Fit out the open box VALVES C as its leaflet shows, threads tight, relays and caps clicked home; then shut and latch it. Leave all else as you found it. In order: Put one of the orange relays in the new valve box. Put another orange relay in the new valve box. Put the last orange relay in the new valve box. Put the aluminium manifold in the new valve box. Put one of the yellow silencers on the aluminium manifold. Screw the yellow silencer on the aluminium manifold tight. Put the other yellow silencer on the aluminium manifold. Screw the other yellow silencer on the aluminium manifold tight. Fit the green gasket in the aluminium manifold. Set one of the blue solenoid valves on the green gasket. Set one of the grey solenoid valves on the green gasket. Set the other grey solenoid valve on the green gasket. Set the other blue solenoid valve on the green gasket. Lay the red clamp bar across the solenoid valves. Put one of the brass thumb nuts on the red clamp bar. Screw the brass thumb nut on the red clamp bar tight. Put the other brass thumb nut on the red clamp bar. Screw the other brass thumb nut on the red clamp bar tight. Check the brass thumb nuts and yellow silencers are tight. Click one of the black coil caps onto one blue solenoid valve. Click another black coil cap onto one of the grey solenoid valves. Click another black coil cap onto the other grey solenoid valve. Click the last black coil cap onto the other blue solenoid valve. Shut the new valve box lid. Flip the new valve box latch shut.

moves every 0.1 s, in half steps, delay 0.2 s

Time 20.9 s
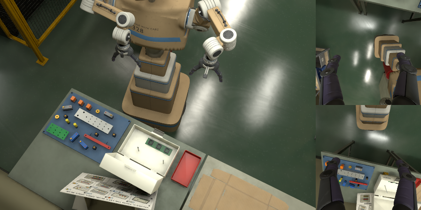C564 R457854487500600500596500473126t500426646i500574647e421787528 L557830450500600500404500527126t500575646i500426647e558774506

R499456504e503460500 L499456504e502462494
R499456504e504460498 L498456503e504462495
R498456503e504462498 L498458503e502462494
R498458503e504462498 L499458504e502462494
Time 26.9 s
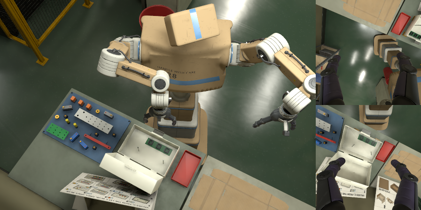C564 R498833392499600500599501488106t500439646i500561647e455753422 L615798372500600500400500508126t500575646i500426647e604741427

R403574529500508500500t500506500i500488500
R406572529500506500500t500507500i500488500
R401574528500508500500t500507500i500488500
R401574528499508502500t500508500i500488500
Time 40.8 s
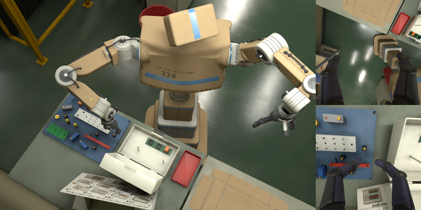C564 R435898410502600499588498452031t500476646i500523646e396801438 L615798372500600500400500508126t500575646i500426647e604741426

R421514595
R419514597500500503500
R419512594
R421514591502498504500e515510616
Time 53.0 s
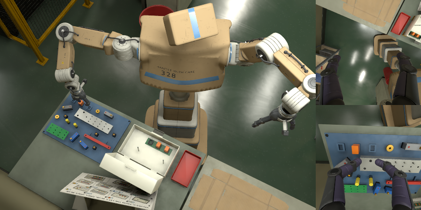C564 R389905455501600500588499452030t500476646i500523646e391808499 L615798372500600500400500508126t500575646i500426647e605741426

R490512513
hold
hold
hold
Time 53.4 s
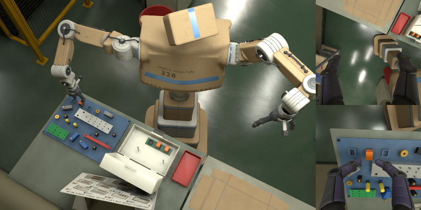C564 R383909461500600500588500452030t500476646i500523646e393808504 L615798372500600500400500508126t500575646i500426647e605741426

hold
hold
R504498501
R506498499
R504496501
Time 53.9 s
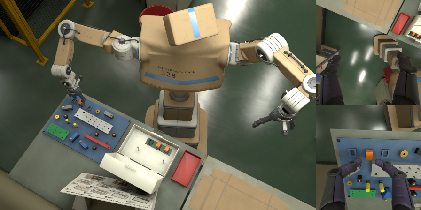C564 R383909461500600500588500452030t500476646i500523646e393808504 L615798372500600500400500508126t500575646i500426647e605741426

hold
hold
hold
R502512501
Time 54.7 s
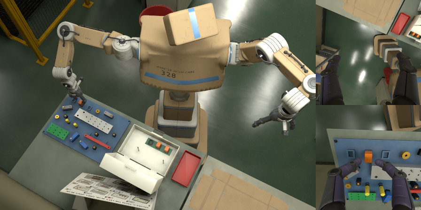C564 R384913460500600500588500452030t500476646i500523646e392809502 L615798372500600500400500508126t500575646i500426647e605741426

R503520502t500513496i500482494
R502510501t500505500i500496500
Rt500503501i500498501
Rt500507497i500489496
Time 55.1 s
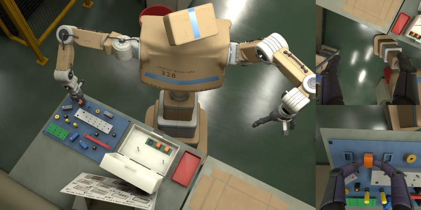C564 R384918460500600500588500452016t500483645i500516645e391811499 L615798372500600500400500508126t500575646i500426647e604741426

Rt500519490i500471485
Rt500527484i500460474
hold
Rt500527485i500460475
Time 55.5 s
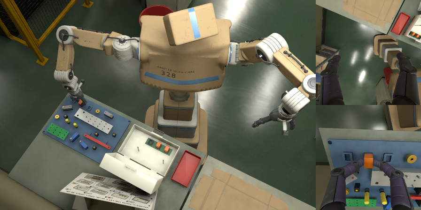C564 R384919460500600500588500452014t500485645i500515645e391811499 L615798372500600500400500508126t500575646i500426647e604741426

hold
R503492502
R506468499
R512444491
R538440466
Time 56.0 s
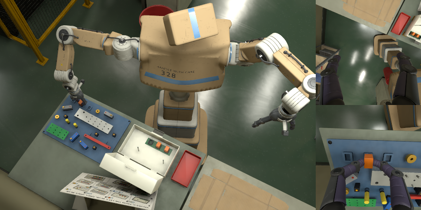C564 R384918460500600500588500452013t500485644i500515645e391810499 L615798372500600500400500508126t500575646i500426647e604741426

R567450438501500498500
R580462420
R585470414
R585474414
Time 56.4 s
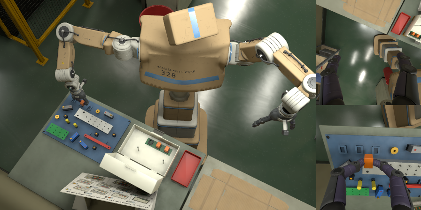C564 R391907453500600500588500452013t500485644i500515645e390808498 L615798372500600500400500508126t500575646i500426647e604741426

R587474418
R590472417
R586474419
R585474417e530478364
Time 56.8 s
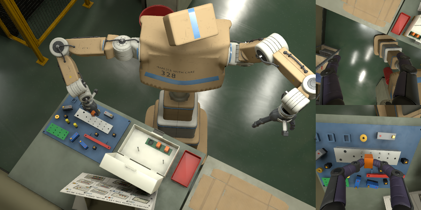C564 R410901433500600500588501452013t500485644i500515645e386807473 L615798372500600500400500508126t500575646i500426647e604741426

R587474415e544474368 Le504502498
R588474416
R589476425
R601478436
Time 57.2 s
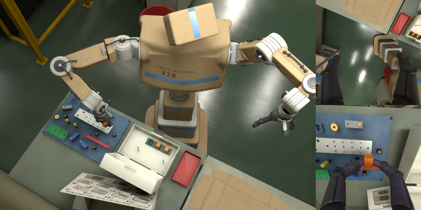C564 R429896414500600501588500452013t500485644i500515645e393802444 L615798372500600500400500508126t500575646i500426647e604740426

R609484455
R617490471e589492415
R622496484e606482419
R622498492e606484432
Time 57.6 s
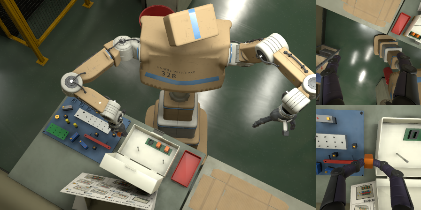C564 R450893400500600501588500452013t500485644i500515645e408800422 L615798372500600500400500508126t500575646i500426647e604741426

R618502494
R601522496
R580540497
R543544500
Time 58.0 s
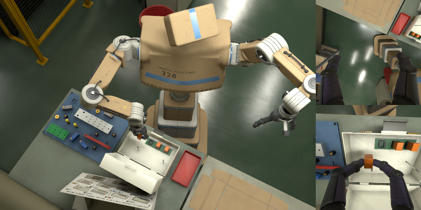C564 R477893397500600501588501452013t500485644i500515645e431798407 L615798372500600500400500508126t500575646i500426647e604740426

R512540501
R499522502498500499500
R496504502
hold
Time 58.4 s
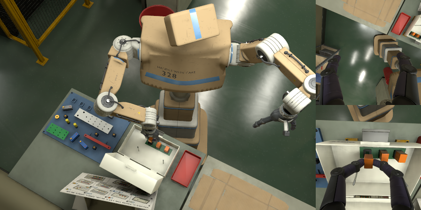C564 R488902396500600501588501452013t500485644i500515645e443806403 L616798372500600500400500508126t500575646i500426647e604740426

R498498503
hold
hold
R496498502
R495498504
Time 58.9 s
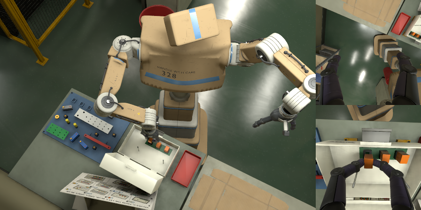C564 R488903396500600500588500452013t500485644i500515645e442807403 L616798372500600500400500508126t500575646i500426647e604740426

hold
hold
hold
R498500503496500499500
R495502506491500496500
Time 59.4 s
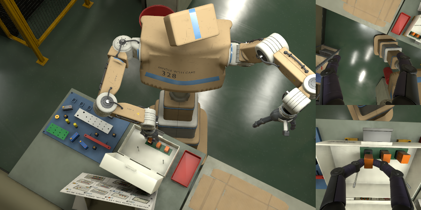C564 R487903396500600500588500452013t500485644i500515645e442807403 L615798372500600500400500508126t500575646i500426647e604740426

R496506509486500492500
R496506509484500491500
R496506509483500492500
R497508508482500491500
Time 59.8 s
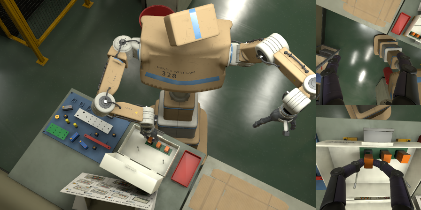C564 R487904397503600494588494452013t500485644i500515645e439808404 L616798372500600500400500508126t500575646i500426647e604740426

R497508508482500491500
R497506508484498491500e477510510
R496506509486498492500
R497504508489500494500t500526486i500460474
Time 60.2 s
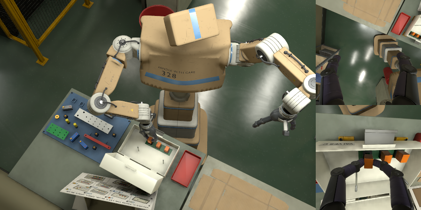C564 R487906398509598481587483453013t500485644i500515645e434811406 L615798372500600500400500508126t500575646i500426647e604740426

R498502506494500498500
R500500507
hold
R499498504505500504500
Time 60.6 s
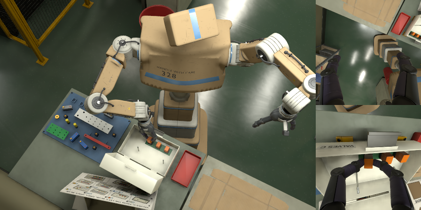C564 R486908399513596474586476456013t500485644i500515645e431813408 L615798372500600500400500508126t500575646i500426647e604741426

R500500503511500508500
R501500498517500510500
R502500494523500512500
R502502494526500512500
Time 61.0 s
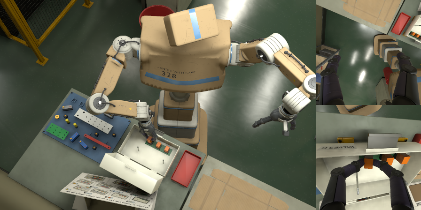C564 R486908399511597478587480455013t500485644i500515645e433813406 L615798372500600500400500508126t500575646i500426647e604741426

R502502494523500510500
R502502494517500508500
R500504497512500504500
R498506499
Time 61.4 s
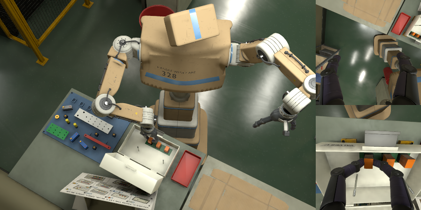C564 R487908398502600495588495453013t500485644i500515645e440811404 L616798372500600500400500508126t500575646i500426647e604741426

R499508502
R499510502
R499510502
hold
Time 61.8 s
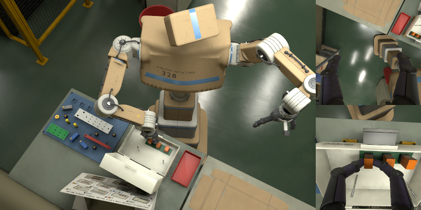C564 R487909397501600500588500453013t500485644i500515644e442811403 L616798372500600500400500508126t500575646i500426647e604741426

hold
R498498503
R498494503
R498494503
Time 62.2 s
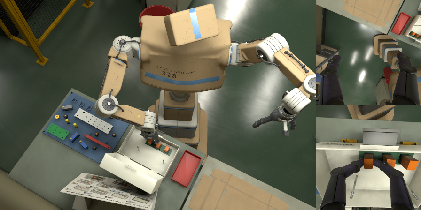C564 R487910397500600500588500453013t500485644i500515645e442811403 L616798372500600500400500508126t500575646i500426647e604741426

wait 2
Rt500514494i500477489
R500496503t500500499i500499500
Rt500498500i500502500
R498492503t500498500i500502500
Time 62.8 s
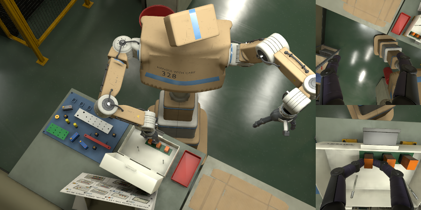C564 R487909397501600500588499453014t500485645i500515645e442811403 L616798372500600500400500508126t500575646i500426647e604741427

R498468503
R491444506500496500500
R458442519499480502500t500486501i500513501
R422452534502460501500t500477501i500523501e431454525
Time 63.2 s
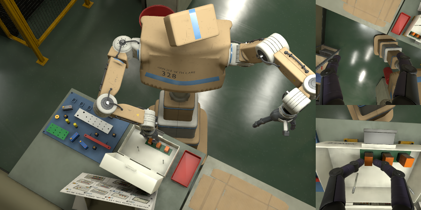C564 R487905397501600500588499453019t500482645i500518645e441809403 L615798372500600500400500508126t500575646i500426647e604741426

R397472543502448501500t500478501i500522501e408462539
R388490548500442500500
R387498550500440500500i500507500
R387502550502440501500t500498500
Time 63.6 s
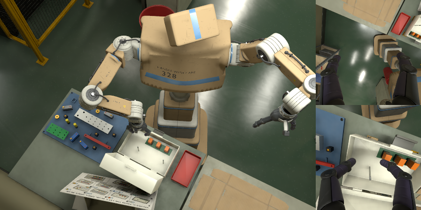C564 R470897404500600500598500482060t500461646i500537646e427800409 L615798372500600500400500508126t500575646i500426647e604741427

R391508548502440501500
R391512548502440501500
R391516548499440502500
R392518547499442502500
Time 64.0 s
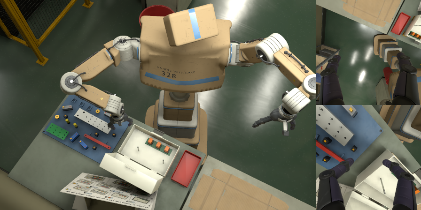C564 R445898414501600500596499528067t500458646i500541646e405800426 L615798372500600500400500508126t500575646i500426647e604741426

R394520548499442502500e452526624
R397520547499442502500e467526620
R399520544500444503500
R413520539500450503500
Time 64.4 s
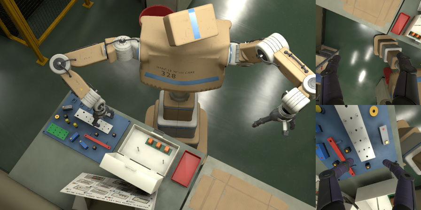C564 R421903424501600500575499566068t500458646i500542646e389805453 L615798372500600500400500508126t500575646i500426647e605741426

R440524527499466502500
R469522514499482502500
R490512507500492503500
hold
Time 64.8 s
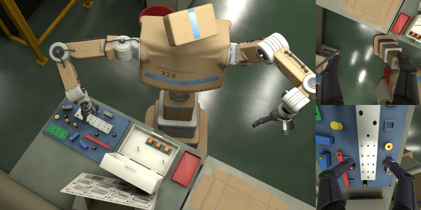C564 R405909431501600500552499585068t500458646i500542646e386808471 L615798372500600500400500508126t500575646i500426647e605741426

hold
hold
hold
hold
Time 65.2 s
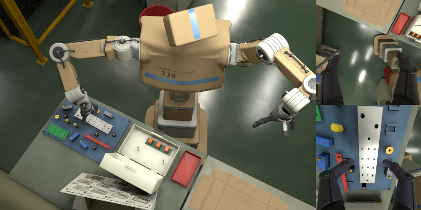C564 R404910432500600500550500587068t500458646i500542646e386808472 L615798372500600500400500508126t500575646i500426647e605741426

R504496501
R507496500
hold
hold
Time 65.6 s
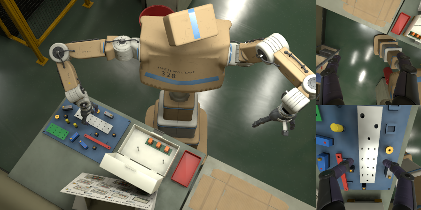C564 R404910432500600500550500587068t500458646i500542646e386808471 L615798372500600500400500508126t500575646i500426647e605741426

hold
R502516501
R502534501
R502538501
R504534501498500499500t500506500i500494500
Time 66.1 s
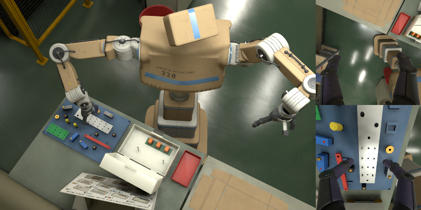C564 R405912432500600500550500587068t500458646i500542646e387808470 L615798372500600500400500508126t500575646i500426647e605741426

R503530502t500512500i500488500
R503524502t500512500i500488500
R503512502t500508499i500488498
Rt500517496i500474493
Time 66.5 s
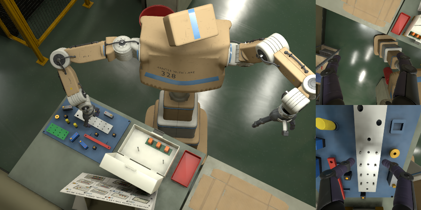C564 R405920431500600500550499587058t500463646i500537646e387810465 L615798372500600500400500508126t500575646i500426647e605741426

Rt500529490i500458483
Rt500532488i500455480
Rt500534487i500454479
Rt500533488i500456481
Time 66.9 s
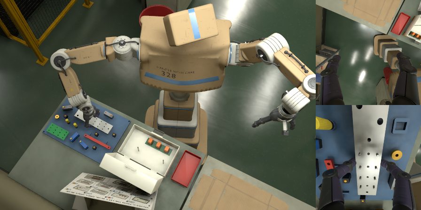C564 R405922431500600500550500587049t500467646i500532646e387811464 L615798372500600500400500508126t500575646i500426647e605741426

Rt500531489i500457482
hold
R503494502t500530490i500458483
R510470497i500459483
R521440488t500529490
R546422469
R571418453
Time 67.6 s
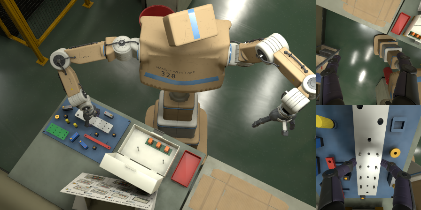C564 R406918431501600500550500587049t500467646i500533646e387810465 L615798372500600500400500508126t500575646i500426647e605741427

R583410443500498500500
R587412441
R590422440
R594436438
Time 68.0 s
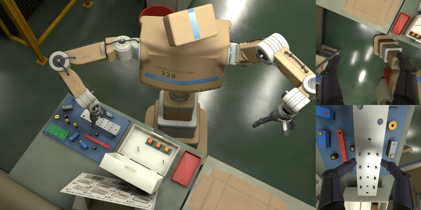C564 R421901421501600499549500587049t500467646i500533646e388806458 L615798372500600500400500508126t500575646i500426647e605741426

R599458435500498500500e562470384
R605474431e576476387
R607488431e587484395
R608494433e602480404
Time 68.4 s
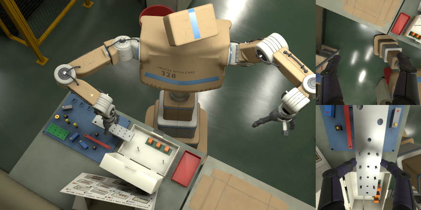C564 R441890406500600500549500587049t500467645i500533646e398800435 L615798372500600500400500508126t500575646i500426647e604741426

R605492434e603484420
R603492433498498499500e606496432
R602494434e602502444
R588498443e593506460
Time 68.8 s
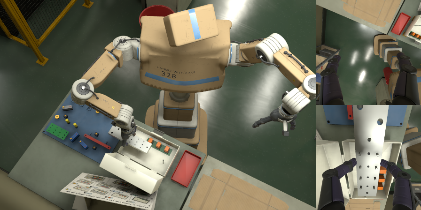C564 R465890391500600500549500587049t500467646i500533646e419796414 L615798372500600500400500508126t500575646i500426647e604741426

R563506460
R533510480
R510506493
hold
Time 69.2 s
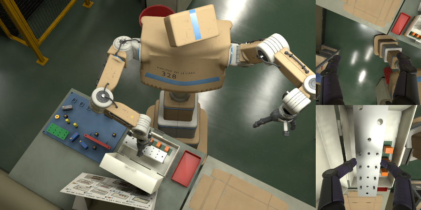C564 R482892380500600500548500588049t500467646i500533646e439798404 L616798371500600500400500508126t500575646i500426647e604741427

hold
hold
hold
hold
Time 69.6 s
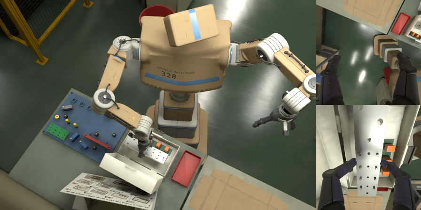C564 R482893379500600500548500588049t500467646i500533646e441799404 L615798372500600500400500508126t500575646i500426647e604741427

R498494503
R495494504
hold
hold
hold
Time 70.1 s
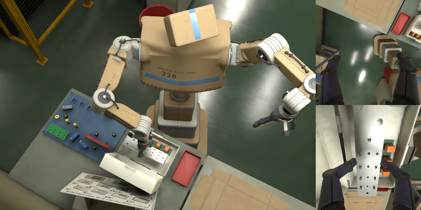C564 R482893379500600500548500588049t500467646i500533646e440799404 L615798372500600500400500508126t500575646i500426647e604741427

R500496503502498501500
R503500502504498505500
R503504502504500505500
R500504503
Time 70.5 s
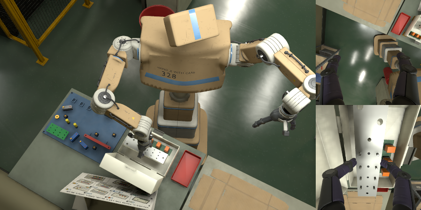C564 R482894379500600501547500588049t500467646i500533646e441799404 L615798372500600500400500508126t500575646i500426647e604741427

R498504503
R498506503
R498506503
R498504503
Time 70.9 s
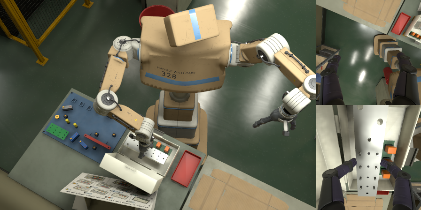C564 R482896379498600502548499588049t500467645i500533646e443801403 L615798372500600500400500508126t500575646i500426647e604741427

R500504503
R500504503
R500504503
R499504504
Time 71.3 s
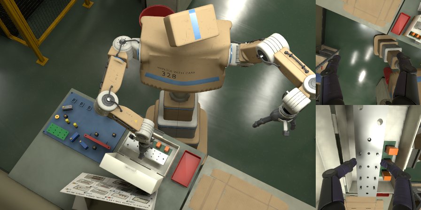C564 R482898379498600502548499588049t500467646i500533646e444802403 L615798372500600500400500508126t500575646i500426647e604741427

R498504503
R498506503
R500506503
R500504503
